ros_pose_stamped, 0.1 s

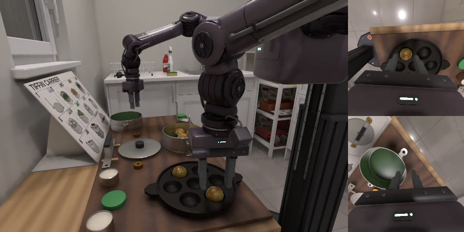R 625 -268 875, 0 0 -100, -43 -90 0, 30. L 343 293 849, 0 0 -100, 100 7 0, 45. Base. Camera 428 645 1115, 1 -95 -31, -100 0 -2
right_pose: {position: {x: 0.6249, y: -0.2680, z: 0.8746}, orientation: {x: 0.976, y: -0.219, z: -0.001, w: 0.000}}
right_gripper: {position: 0.0300}
left_pose: {position: {x: 0.3431, y: 0.2929, z: 0.8486}, orientation: {x: 0.681, y: 0.732, z: -0.001, w: 0.000}}
left_gripper: {position: 0.0447}
base: {forward: 0.0000, left: 0.0000, turn_left: 0.000}

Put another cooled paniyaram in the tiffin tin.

right_pose: {position: {x: 0.6249, y: -0.2679, z: 0.8744}, orientation: {x: 0.976, y: -0.219, z: -0.001, w: 0.000}}
left_pose: {position: {x: 0.3433, y: 0.2929, z: 0.8297}, orientation: {x: 0.681, y: 0.732, z: -0.002, w: 0.000}}
base: {forward: 0.0000, left: 0.0001, turn_left: 0.000}
